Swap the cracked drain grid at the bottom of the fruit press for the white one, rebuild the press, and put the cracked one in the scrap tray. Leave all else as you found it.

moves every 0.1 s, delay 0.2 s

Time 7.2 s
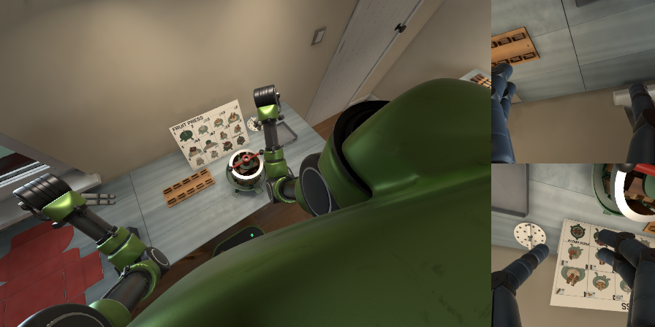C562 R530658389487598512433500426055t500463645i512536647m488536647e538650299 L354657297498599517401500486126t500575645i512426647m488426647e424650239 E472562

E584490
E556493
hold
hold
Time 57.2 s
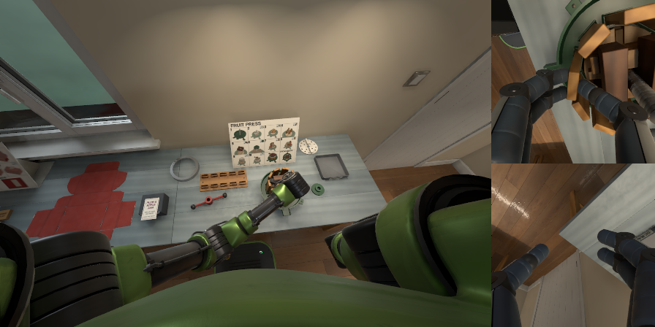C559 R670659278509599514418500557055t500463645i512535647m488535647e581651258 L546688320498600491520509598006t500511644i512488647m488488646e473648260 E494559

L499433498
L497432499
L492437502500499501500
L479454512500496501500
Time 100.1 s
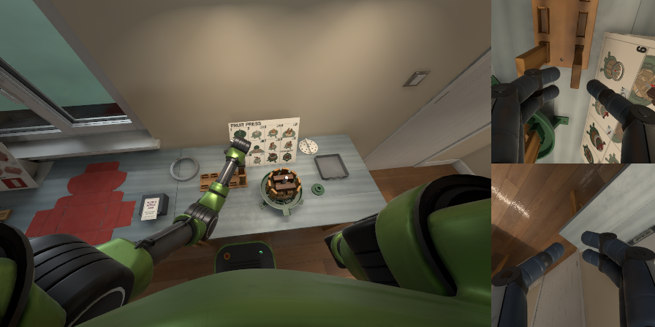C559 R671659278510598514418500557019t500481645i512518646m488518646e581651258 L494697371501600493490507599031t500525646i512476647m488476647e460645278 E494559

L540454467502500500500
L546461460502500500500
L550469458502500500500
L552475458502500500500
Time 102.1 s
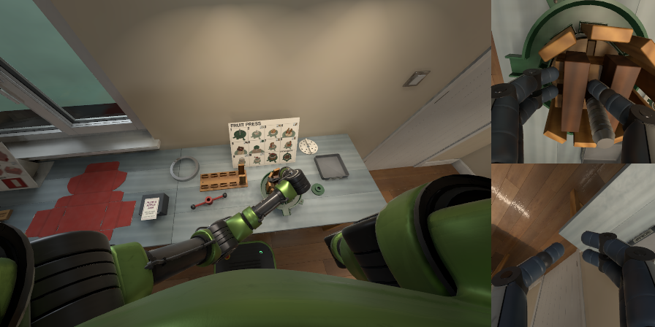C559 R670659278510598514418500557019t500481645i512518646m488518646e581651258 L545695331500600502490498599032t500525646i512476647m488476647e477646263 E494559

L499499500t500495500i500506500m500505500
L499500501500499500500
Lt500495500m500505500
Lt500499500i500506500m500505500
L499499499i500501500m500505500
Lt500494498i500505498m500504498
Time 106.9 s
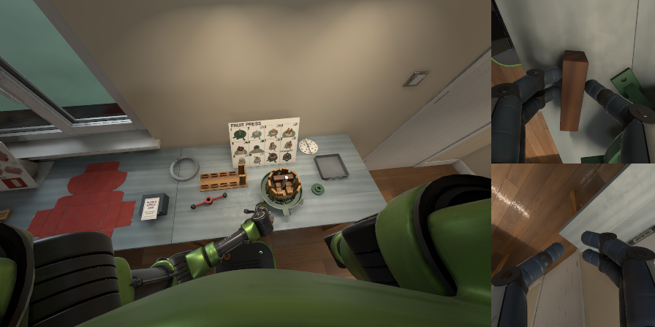C559 R670659278510598515418500557019t500481645i512518646m488518646e581651259 L519725300500600502516498599027t500522645i512478647m488478647e442656239 E494559

L499475499m500498500
L499461500t500501501
L500451501t500502501
L502443505500499500500
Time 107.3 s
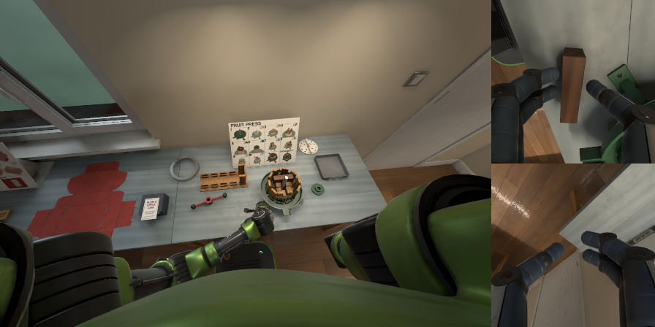C559 R670659278510598514418500557019t500481645i512518646m488518646e581651259 L519719301500600502515498599031t500524645i512476647m488476647e442656239 E494559

L504438510
L508435516500497500500
L512436523500496500500
L515442532500494501500
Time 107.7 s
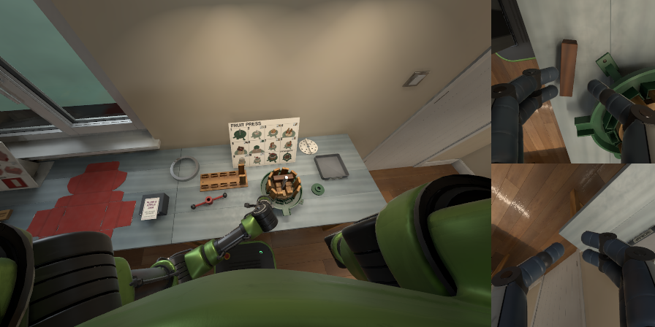C559 R671659278510598515418500557019t500481645i512518646m488518646e581651259 L520701303501600502514498599033t500525646i512476647m488475647e444656240 E494559

L518449540500493501500
L522460548500492500500
L526470554500491500500
L529481557500490500500
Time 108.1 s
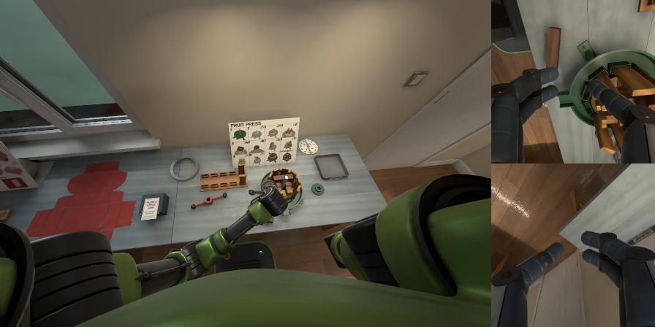C559 R670659278510598515418500557019t500481645i512518646m488518646e581651259 L526684315500600502507498600033t500525646i512476647m488475647e457654249 E494559

L531488559500490500500
L531499558500490500500
L528510555501490500500
L521525542501492500500
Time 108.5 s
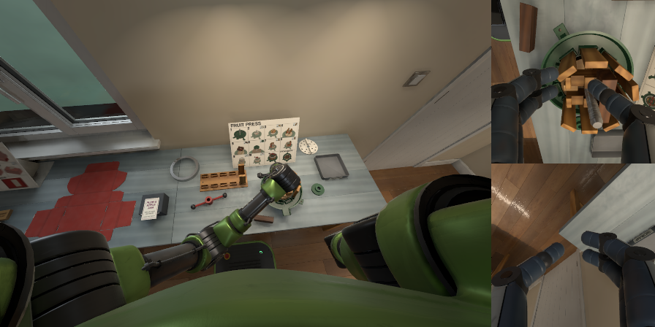C559 R670659278510598514418500557019t500481645i512518646m488518646e581651258 L535680333500600501497499600033t500525646i512476647m488475647e471648262 E494559

L513535528
L506538514
L502534505
L500523501
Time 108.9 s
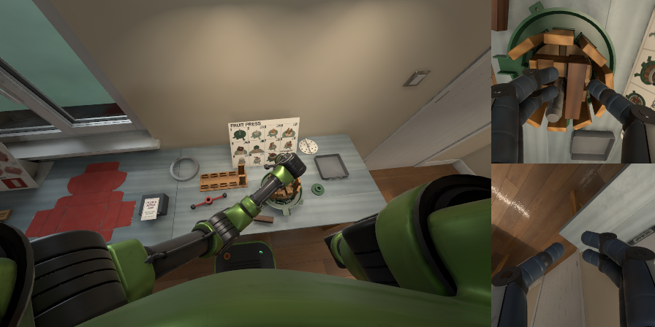C559 R670659278510598514418500557019t500481645i512518646m488518646e581651258 L541689344499600501490499599033t500525646i512476647m488475647e478643269 E494559

hold
hold
hold
hold
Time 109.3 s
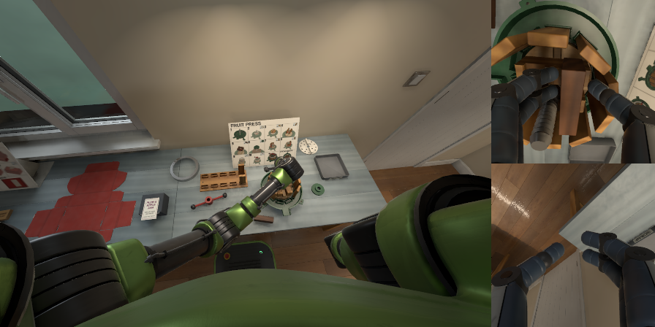C559 R670659278510598515418500557019t500481645i512518646m488518646e581651258 L542694345499600502490498599033t500525646i512476647m488475647e478643270 E494559

hold
L500500498t500495500i500505500m500504500
L500500498500499499500m500505500
Lt500495500i500506500m500505500
Lt500495500i500506500m500505500
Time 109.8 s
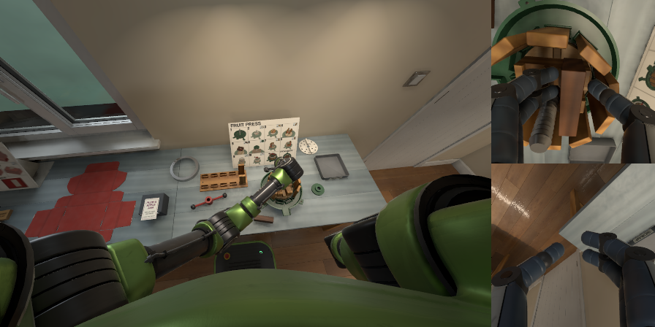C559 R670659278510598514418500557019t500481645i512518646m488518646e581651258 L542695345500600502490498599029t500524646i512477647m488477647e478643269 E494559

Lt500499500i500503500m500505500
Lt500495499i500504499m500504499
Lt500485494i500511496m500510496
Lt500476489i500518493m500517493
Lt500474487i500520491m500519492
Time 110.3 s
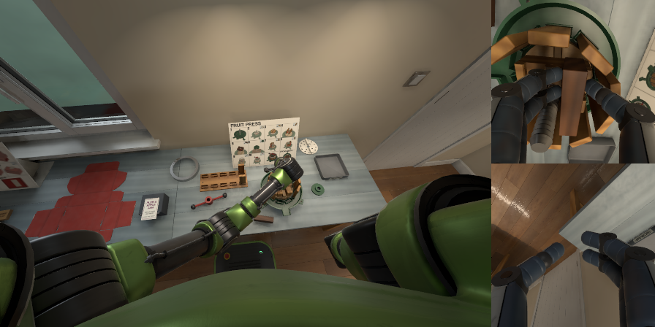C559 R670659278510598515418500557019t500481645i512518646m488518646e581651258 L542695344500600501489499599023t500521646i512481647m488481647e478643270 E494559

Li500521491m500520492
L500498499t500476489
L500494499t500477489
L500484499
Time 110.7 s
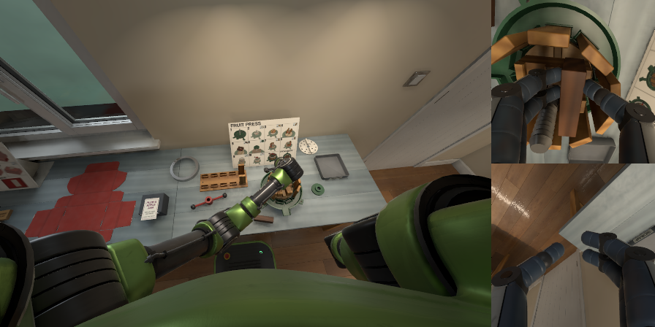C559 R670659278510598514418500557019t500481645i512518646m488518646e581651258 L542695344500600501489499599020t500518644i512481647m488481647e478643269 E494559

L500471499
L500455499
L498443499
L492439501
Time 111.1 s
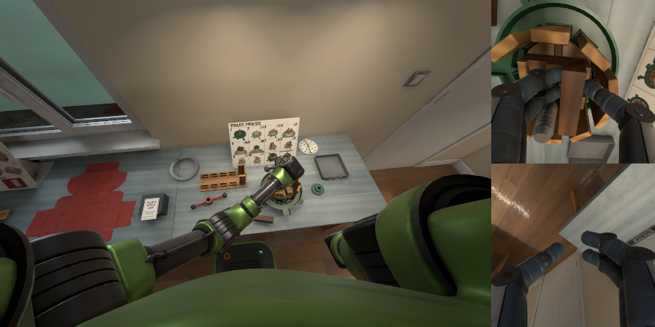C559 R670659278510598514418500557019t500481645i512518646m488518646e581651258 L542690344500600502489499599020t500518644i512481647m488481647e478643270 E494559

L483444504500499500500
L468463512500497500500
L454482519500496501500
L443500523500495501500
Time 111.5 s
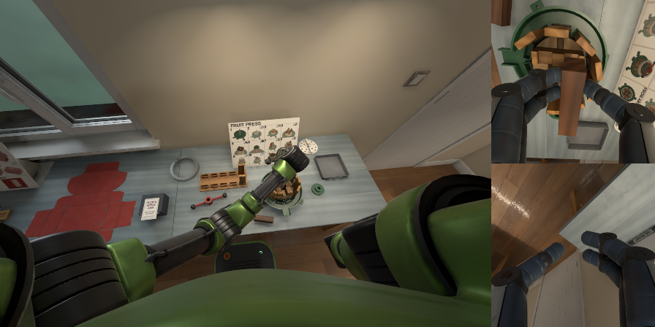C559 R670659278510598515418500557019t500481645i512518646m488518646e581651258 L539672345501600502488498599020t500518644i512481647m488481647e479642272 E494559

L437511525500495500500
L435518525500495500500
L434522524500495500500
L434525525500495500500
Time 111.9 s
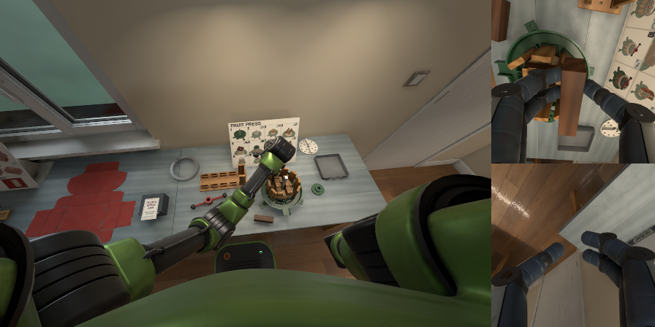C559 R670659278510598514418500557019t500481645i512518646m488518646e581651258 L523672353500600502483498599020t500518644i512481647m488481647e471645272 E494559

L435526525500495500500
L435526526501495500500
L435525526501495500500
L435525526501495500500
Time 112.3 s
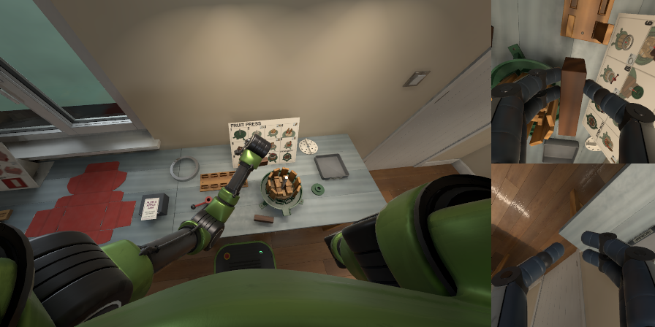C559 R670659278510598515418500557019t500481645i512518646m488518646e581651258 L503680361500600501478499598020t500518644i512481647m488481647e462648272 E494559

L435524526500495501500
L435523526501495501500
L436524526501495500500t500477490m500521491
L436526526501495500500
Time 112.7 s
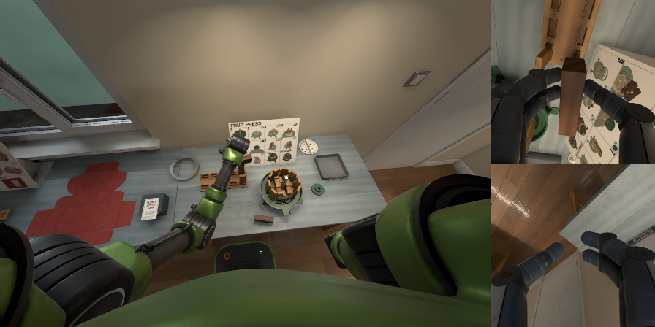C559 R670659278510598515418500557019t500481645i512518646m488518646e581651258 L483688370500600501473499596020t500518644i512481647m488481647e456648273 E494559

L437529525501495500500
L439532524500495500500
L444537521500496500500
L454546518501497500500
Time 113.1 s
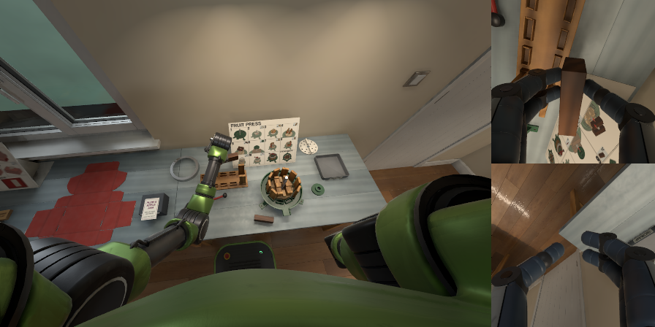C559 R671659278510598515418500557019t500481645i512518646m488518646e581651258 L464696378500600501468499595020t500518645i512481647m488481647e450647277 E494559

L465555514501498500500
L479558508
L489553503
L496541500
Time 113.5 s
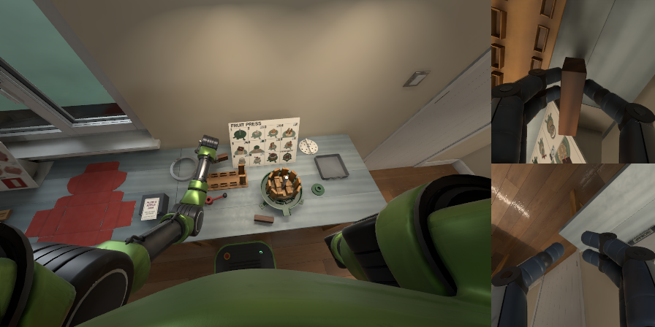C559 R671659278510598515418500557019t500481645i512518646m488518646e582651258 L450711384500600501465499594020t500518645i512481647m488481647e447645282 E494559

L498528498
L499516498
hold
hold
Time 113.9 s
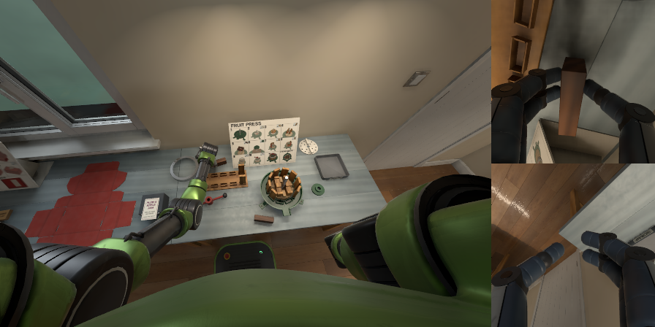C559 R671659278510598514418500557019t500481645i512518646m488518646e582651258 L448724385500600501464499593020t500518645i512481647m488481647e447644285 E494559

hold
hold
Lt500483493i500517494m500516494
L499498499t500494498i500506498m500506498
Lt500501500i500499500m500499500
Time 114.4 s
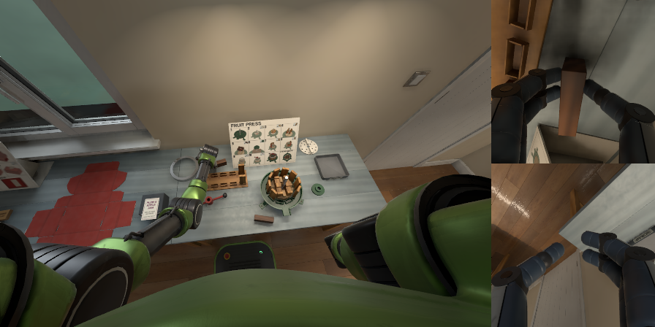C559 R671659278510598514418500557019t500481645i512518646m488518646e582651258 L448725385500600502465498593020t500518645i512481647m488481647e447643285 E494559

Lt500502500i500498500m500498500
L499498498t500503500i500497500m500497500
L499495498t500503500i500496500m500496500
L498485498t500503500
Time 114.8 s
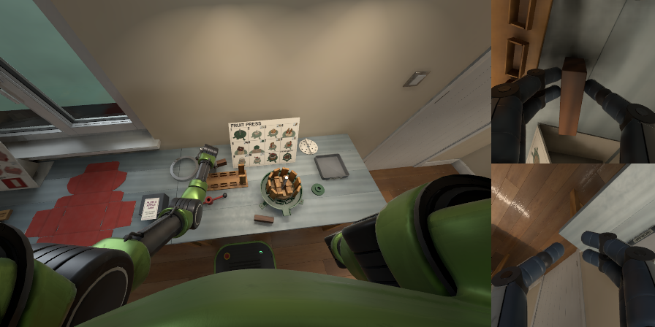C559 R671659278510598514418500557019t500481645i512518646m488518646e582651258 L448725385500600502465498593025t500521645i512479647m488479647e447644285 E494559

L499474497i500497500
L507460496500501500500t500502500
L516453494500502500500
L516461495
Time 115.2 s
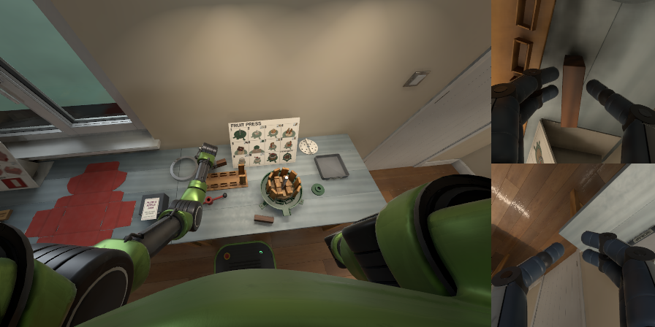C559 R671659278510598514418500557019t500481645i512518646m488518646e582651258 L448719384500600502465498594031t500524645i512475647m488476647e447645282 E494559

hold
L504490498499501500500
hold
hold
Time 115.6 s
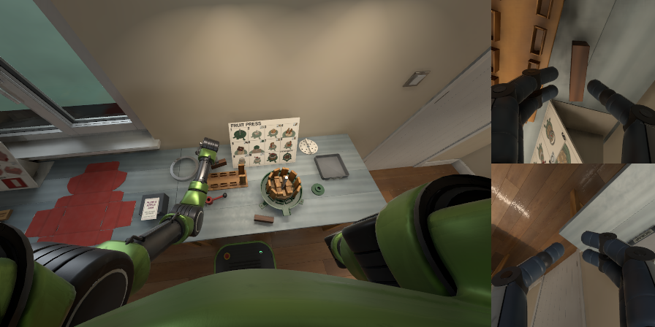C559 R671659278510598515418500557019t500481645i512518646m488518646e581651258 L452709384499600502466498594032t500525645i512475647m488476647e448646280 E494559

hold
L512494496500502500500t500497501i500505500m500505500
L526488493500504500500t500496501i500506500m500506500
L543482489499506499500
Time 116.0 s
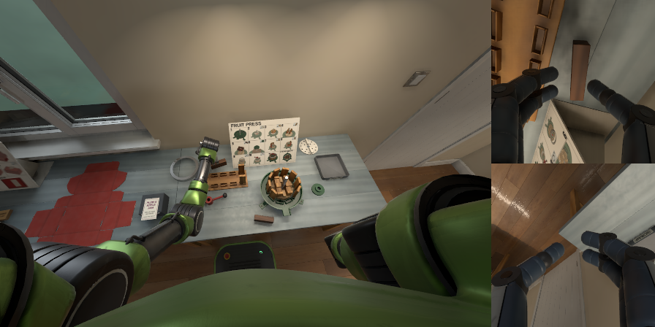C559 R671659278510598514418500557019t500481645i512518646m488518646e582651258 L453709383499600501467499594031t500525645i512476647m488476647e448646280 E494559

L555478486498508499500t500497499i500503499m500503499
L563476484498510499500t500490496i500508497m500508497
L567475484498510499500t500498500i500502500m500501500
L568475483498511499500
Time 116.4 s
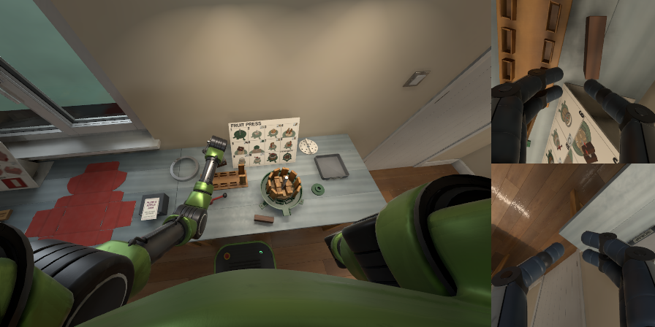C559 R671659278510598514418500557019t500481645i512518646m488518646e582651258 L468703380500600500474500597020t500519645i512482646m488482646e452647279 E494559

L569474483498510499500
L569473482498511500500
L569472481498510500500
L567471481498511500500
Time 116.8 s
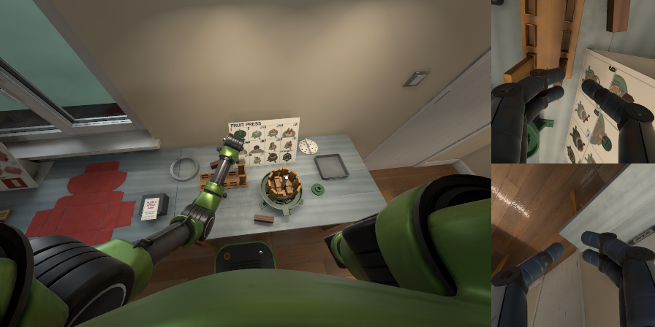C559 R671659278510598514418500557019t500481645i512518646m488518646e581651258 L490695375500600498485502599019t500519646i512483647m488482647e459646278 E494559

L566471482498510499500
L566472483498511499500
L567473483497510499500
L568473482498511499500
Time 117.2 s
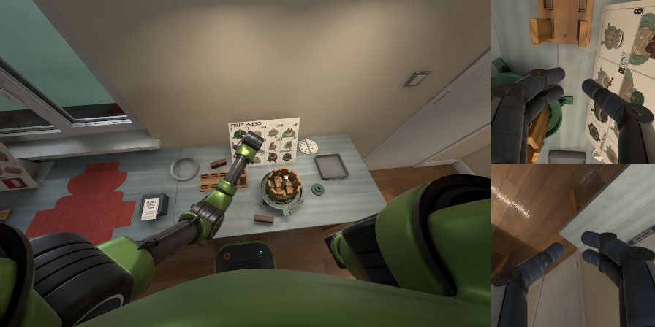C559 R670659278510598514418500557019t500481645i512518646m488518646e581651258 L511687369500600496497504600019t500519646i512483647m488482647e467643280 E494559

L568474481498511500500
L568478480498511500500
L568484481498511500500
L566497482498510500500
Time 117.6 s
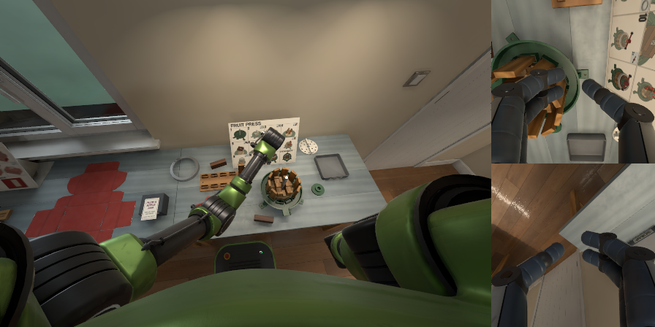C559 R670659278510598514418500557019t500481645i512518646m488518646e581651258 L532679364499600494508506599019t500519646i512483647m488482647e478637283 E494559

L561511483498509499500
L545529487498507499500
L528542492499505499500
L513545496
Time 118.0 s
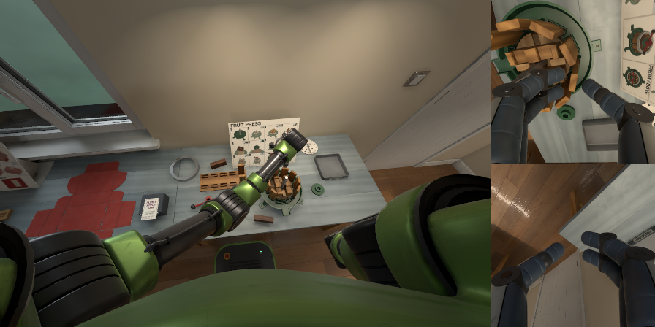C559 R670659278510598514418500557019t500481645i512518646m488518646e581651258 L551681359498600492518509598019t500519646i512483647m488482647e488630285 E494559

L504540498
L500526499
L499514499
hold
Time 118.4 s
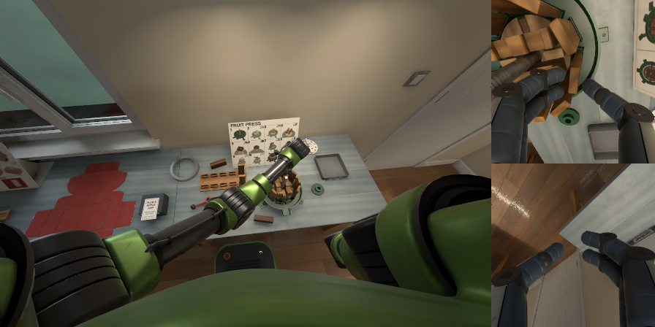C559 R670659278510598514418500557019t500481645i512518646m488518646e581651258 L555694358498600491521509597019t500519646i512483647m488482647e490628285 E494559

hold
hold
hold
L498500499t500495500i500505500m500504500
L498501499t500494500m500505500
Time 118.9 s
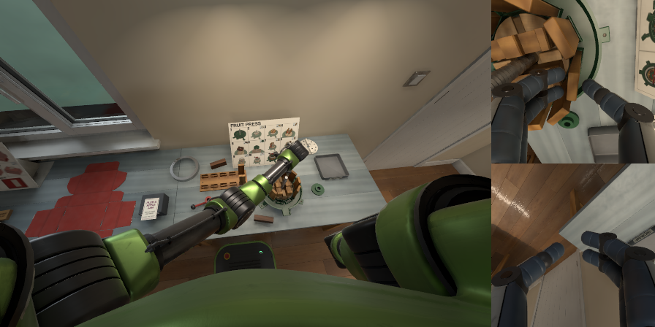C559 R670659278510598514418500557019t500481645i512518646m488518646e581651258 L555695358498600491521509597019t500519646i512483647m488482647e490628286 E494559

L498501499500499500500i500506500m500505500
L498500499t500494500i500506500m500505500
Lt500499500i500503500m500505500
Lt500495498i500504498m500503499
